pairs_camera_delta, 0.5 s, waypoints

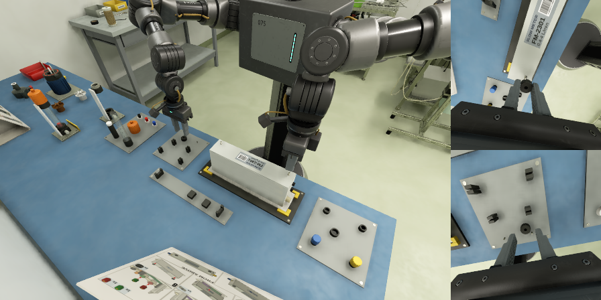R -175 -78 857, 4 68 73, -83 -39 41, 38. L 177 33 573, 5 68 73, 45 -67 59, 22. Base. Camera 623, -4 -68 -73

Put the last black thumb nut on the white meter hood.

R: position x=+4 y=+22 z=+24 | L: position x=+1 y=+0 z=+0 rotation rx=+0.2 ry=+0.1 rz=-0.1 grip=-8 | base forward=+0 left=+0 turn_left=+0.0
